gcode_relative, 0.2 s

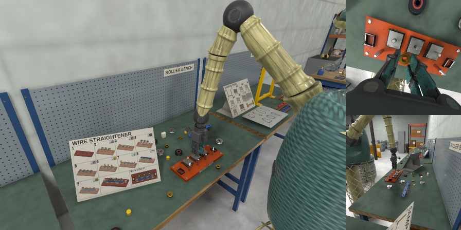R 558 -241 115, 1 -1 -100, -35 -94 0, 25. Base. Camera 290 603 808, 41 -79 -46, -88 -47 2

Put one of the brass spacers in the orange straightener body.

G91 G1 X-15.3 Y9.4 Z-9.8 A0.0 B0.0 C0.0 S15.6
